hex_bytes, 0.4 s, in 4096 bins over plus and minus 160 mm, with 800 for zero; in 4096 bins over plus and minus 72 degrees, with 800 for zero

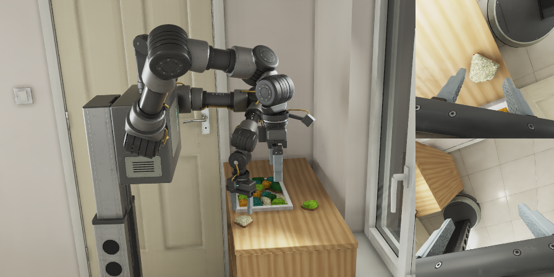R 153 462 1182, 0 100 0, -4 0 -100, 110. L 88 830 1707, 0 100 0, -77 0 63, 64. Base. Camera 895, -2 30 95, 100 5 0

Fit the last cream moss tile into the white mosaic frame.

8008008008008008000008127FC95D8008008006B9800800800
